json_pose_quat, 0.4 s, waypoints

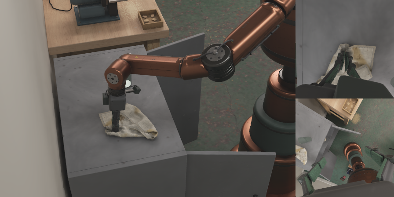R 502 94 1326, 0 0 -100, 0 -100 0, 138. L 482 744 928, 8 7 -99, 65 -76 0, 4. Camera -309 1710 2177, 41 -62 -67, -85 -53 -3
{"right": {"position": [0.502, 0.094, 1.326], "rotation": [0.000, -1.000, 0.000, 0.001], "gripper": 0.138}, "left": {"position": [0.482, 0.744, 0.928], "rotation": [0.019, -0.937, -0.345, -0.048], "gripper": 0.004}}

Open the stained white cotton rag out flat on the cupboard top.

{"left": {"position": [0.481, 0.747, 0.946], "rotation": [0.021, -0.934, -0.352, -0.051], "gripper": 0.000}}
